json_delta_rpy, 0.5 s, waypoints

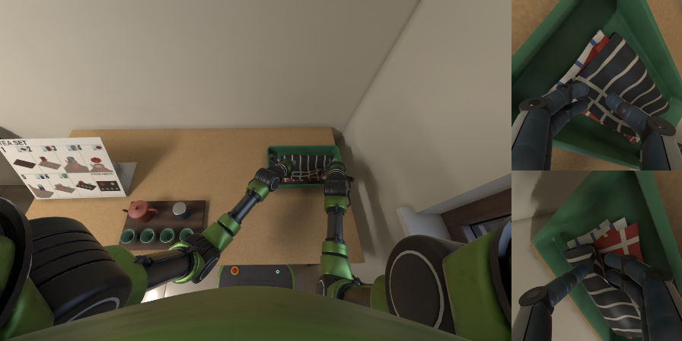R 570 -330 829, 54 -8 -84, -76 36 -53, 20, tips 0 -19 146, 12 18 147, -12 18 147. L 561 -135 828, 43 -23 -87, 53 -72 45, 21, tips 0 20 145, 12 -18 146, -12 -18 146. Base. Camera 98 0 1655, 48 1 -88, 2 -100 0

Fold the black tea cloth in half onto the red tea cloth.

{"right": {"position": {"x": -29.7, "y": -2.8, "z": 25.2}, "rotation": {"roll": 0.0, "pitch": 0.2, "yaw": 0.0}, "grip": 0.17, "thumb": {"thumb_x": 0.0, "thumb_y": -0.7, "thumb_z": 0.6}, "index": {"index_x": 0.0, "index_y": 0.6, "index_z": 0.1}, "middle": {"middle_x": 0.0, "middle_y": 0.2, "middle_z": 0.1}}, "left": {"position": {"x": -28.8, "y": 5.1, "z": 25.4}, "rotation": {"roll": 0.0, "pitch": 0.5, "yaw": 0.4}, "thumb": {"thumb_x": 0.0, "thumb_y": 0.9, "thumb_z": 0.4}, "index": {"index_x": 0.0, "index_y": -1.0, "index_z": 0.0}, "middle": {"middle_x": 0.0, "middle_y": -1.0, "middle_z": 0.0}}, "base": {"forward": 0.0, "left": -0.1, "turn_left": 0.0}}
